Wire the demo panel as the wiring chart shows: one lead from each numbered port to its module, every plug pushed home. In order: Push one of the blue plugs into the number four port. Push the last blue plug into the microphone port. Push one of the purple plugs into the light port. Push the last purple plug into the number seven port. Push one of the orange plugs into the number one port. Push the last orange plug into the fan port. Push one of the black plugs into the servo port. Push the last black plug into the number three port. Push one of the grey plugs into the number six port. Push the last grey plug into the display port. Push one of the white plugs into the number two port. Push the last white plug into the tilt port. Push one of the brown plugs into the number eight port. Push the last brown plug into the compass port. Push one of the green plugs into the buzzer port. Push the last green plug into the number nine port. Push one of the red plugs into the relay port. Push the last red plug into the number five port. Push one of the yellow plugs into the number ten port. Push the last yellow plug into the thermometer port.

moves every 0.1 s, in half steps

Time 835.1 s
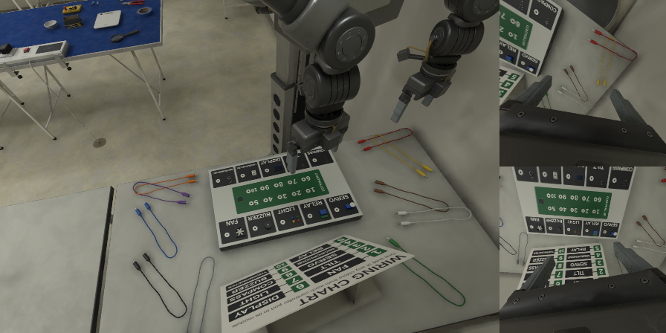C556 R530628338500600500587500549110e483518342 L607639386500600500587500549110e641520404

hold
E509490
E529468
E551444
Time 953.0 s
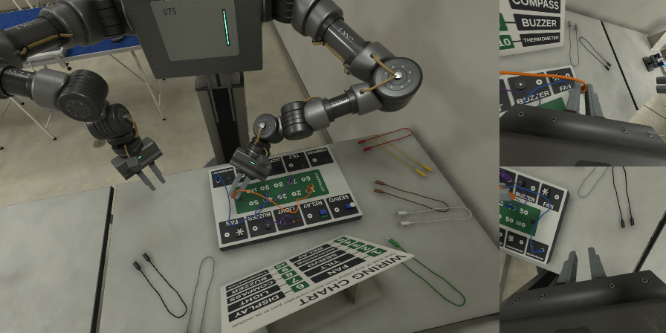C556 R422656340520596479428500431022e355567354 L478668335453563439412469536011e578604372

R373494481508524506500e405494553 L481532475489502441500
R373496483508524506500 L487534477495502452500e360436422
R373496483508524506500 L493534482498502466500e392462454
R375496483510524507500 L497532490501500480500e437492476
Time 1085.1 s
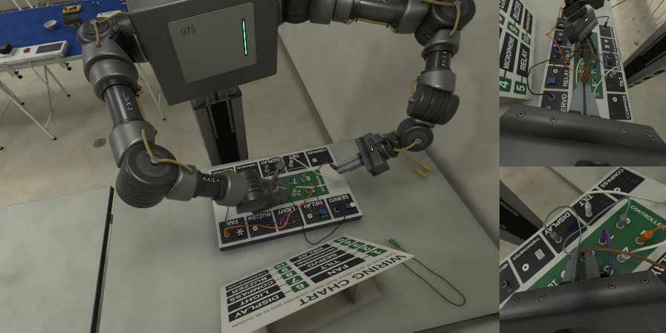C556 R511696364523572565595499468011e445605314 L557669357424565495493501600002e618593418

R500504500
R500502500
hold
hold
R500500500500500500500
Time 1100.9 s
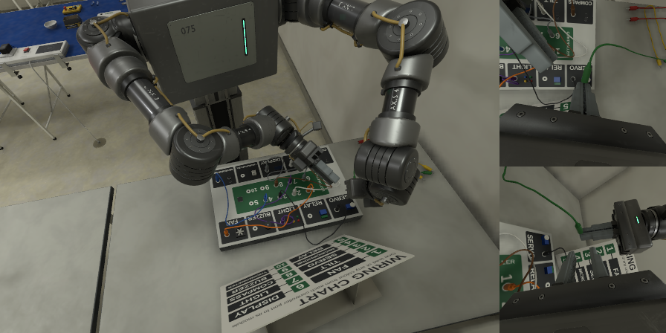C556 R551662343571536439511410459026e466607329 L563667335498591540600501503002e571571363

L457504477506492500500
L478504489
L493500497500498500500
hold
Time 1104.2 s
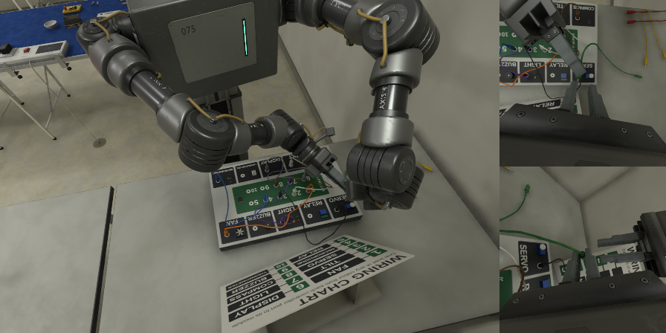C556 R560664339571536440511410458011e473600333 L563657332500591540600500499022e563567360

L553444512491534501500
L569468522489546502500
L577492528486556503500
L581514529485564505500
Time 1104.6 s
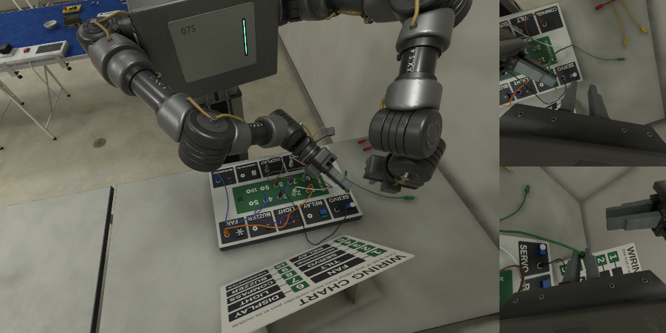C556 R560664339572536440511410458011e473600333 L577652336511595530593500464022e573556369

L583530530484568507500e588498560
L583542530486568509500e604528570
L583552528487566512500e604550575
L585566529487566512500e596560578
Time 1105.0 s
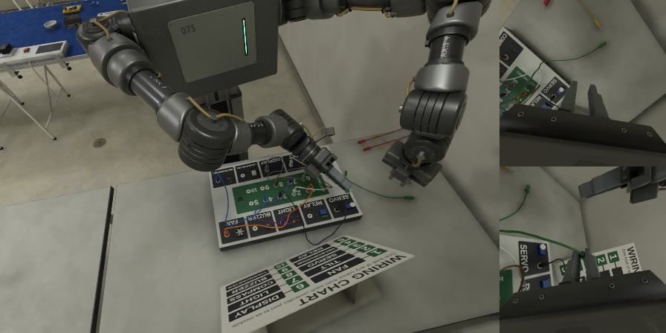C556 R560664339571536440511410458011e473600333 L595662342514598513565501424022e593560383

L583578530489568513500e588572582
L579586529490568515500e576590579
L579592529494566515500e557586567
L577594528494562515500e539578554
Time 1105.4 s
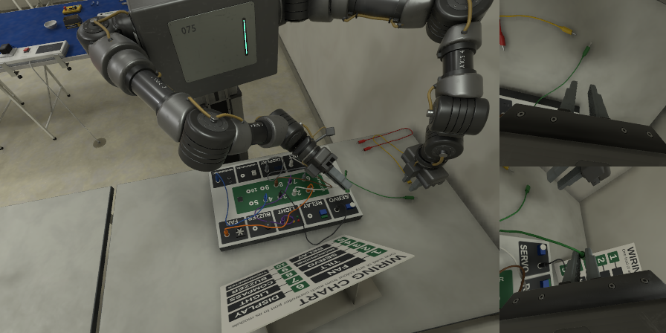C556 R560664339571536440511410458011e473600333 L612680349507600502522501402022e609577398

L568586524498552512500e522568532
L555576519498540510500
L538558513498526506500
L523538507499514504500
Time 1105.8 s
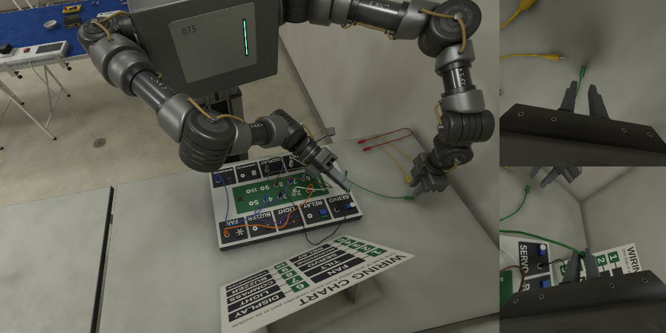C556 R560664339571536440511410458011e472600333 L623694352501600500496500400022e612589402

L511520504499506502500
L502508501
hold
hold
hold
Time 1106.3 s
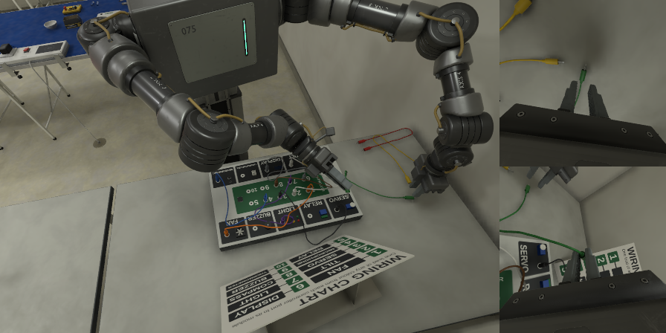C556 R560664339571536440511410458011e473600333 L623696353500600500495500400022e611591402

L511510500
L524520499500502500500e494526493
L534536500e489538489
L537544499e485542479
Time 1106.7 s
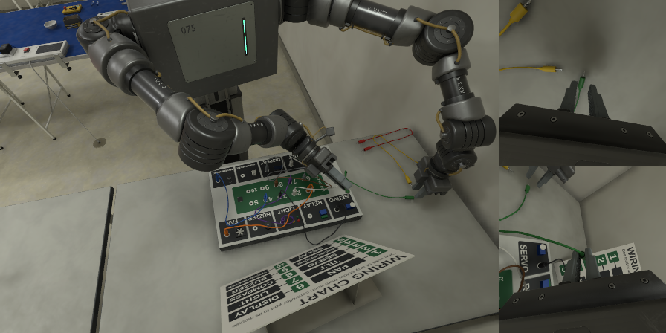C556 R560664339571536440511410458011e473600333 L628700353500600500494500400022e610595401

L526544499e484540481
L511534498
R498498499 L501522498
L500512500501500498500
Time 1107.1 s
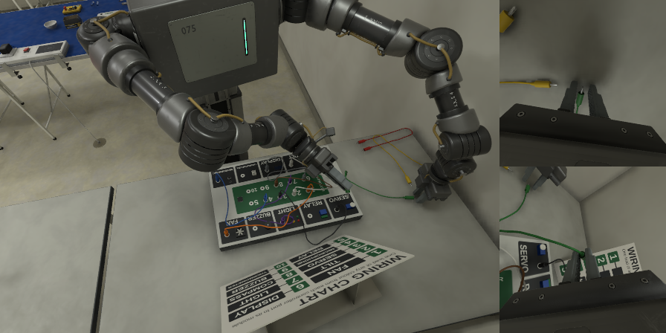C556 R560664339571536440511410458011e473600333 L631708352500600500494500400022e607602398

hold
L500502500
hold
L499500502500500500478
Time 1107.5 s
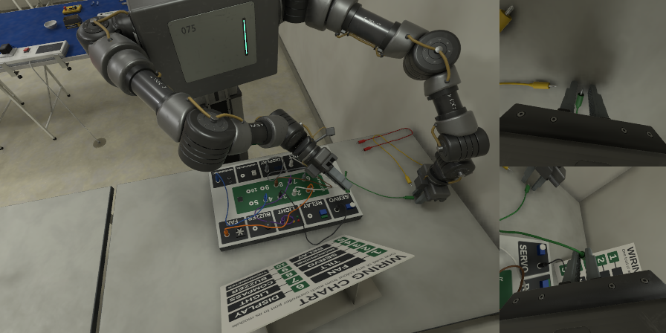C556 R560664339571536440511410458011e473600333 L631709352500600501494501400022e607603397

hold
hold
hold
hold
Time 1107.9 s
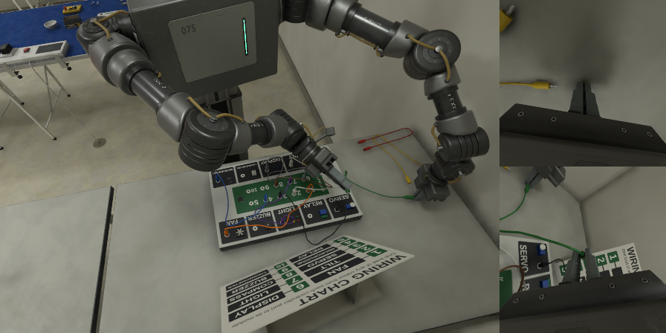C556 R560664339571536440511410458011e473600333 L631709353500600500494500400002e607603397

hold
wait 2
L498490499
L494480498499500502500
L483464495500500504500
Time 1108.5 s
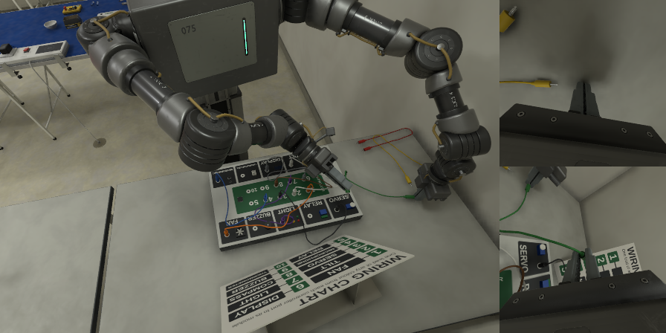C556 R560664339571536440511410458011e473600333 L631707352500600500494500400002e607601398

R497500501 L466448493501500509500
R486500499505500498500 L442432488501500515500
R470502495512500496500 L421420482502500522500
R445502492524502492500 L403414479502502527500
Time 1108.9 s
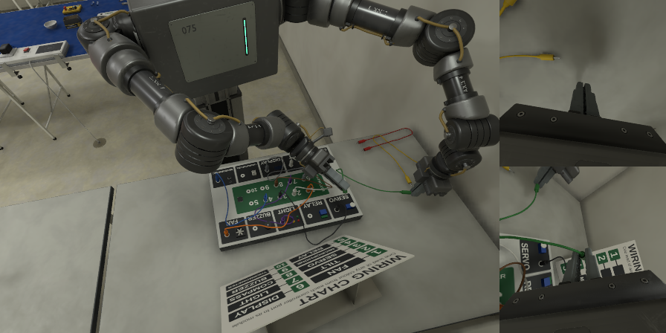C556 R557664338572538442510412454011e470599330 L620694350490600500494500400002e610592400

R423502487534502490500 L393416478503502531500
R401504483543502489500 L384424474504502534500
R387504482549504489500e402452432 L376434471503500537500
R381506481553506491500e386458434 L370452471503500542500
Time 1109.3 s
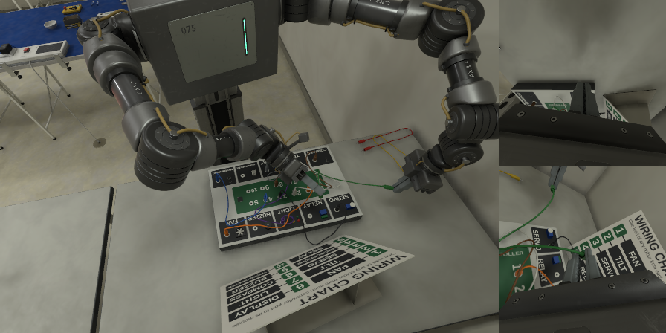C556 R538665335574548453502428431011e454593317 L597678345468595502493500400002e610586399

R381508481554508493500e358490436 L365464471503502546500
R381510481553508495500e335514444 L359474471505502549500
R379510481551510496500e325524460 L358478468505500549500
R379510481550512498500 L372482471504500545500
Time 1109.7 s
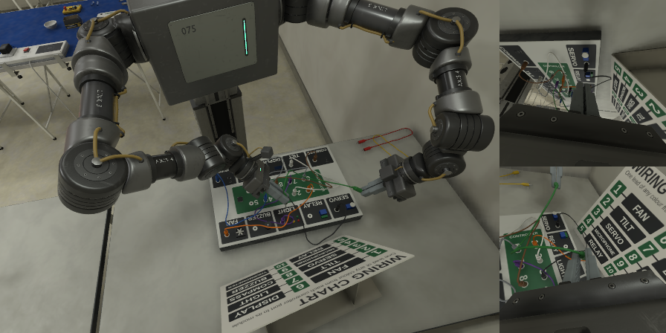C556 R513667331573560468494459409011e422594306 L569672339440580505492501400002e606591394

R380514483549514502500 L391486477503500537500
R388522484545514505500e364494503 L420490484502500529500
R400528487538514506500e377508512 L451494489501500520500
R419532488530512505500 L474496494
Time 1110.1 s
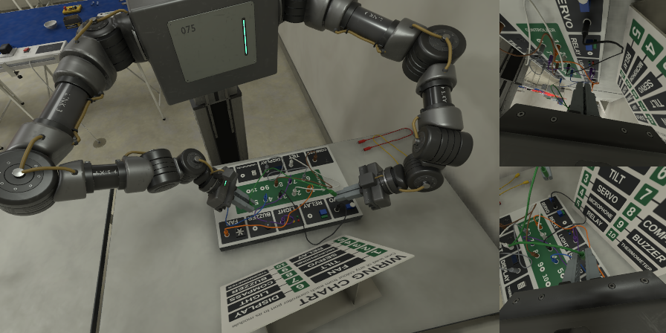C556 R490671328570569482485489402011e392594306 L551670335424565507491500400002e603598390

R437534491522510504500 L490500498
R462530494514506503500
R480524496
R494514500
